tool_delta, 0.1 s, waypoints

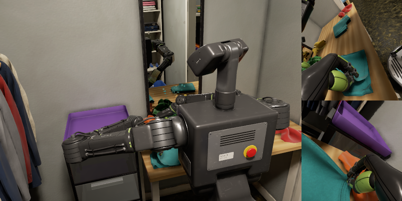R 18 724 1232, -16 99 2, -98 -16 8, 0, tips 16 42 123, 20 57 126, 4 56 125, -12 51 121, -28 53 109. L -4 697 955, 0 100 0, -89 0 -45, 0, tips 13 -50 120, 26 -51 125, 4 -57 127, -13 -48 122, -27 -49 109. Base. Camera 1580, -2 40 92, 100 6 0

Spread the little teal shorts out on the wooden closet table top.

R501501509t501513495i500490497m500497499r500501500l500501500 L499506517t506478488i494516491m501514493r500500499l500500500 B500500500
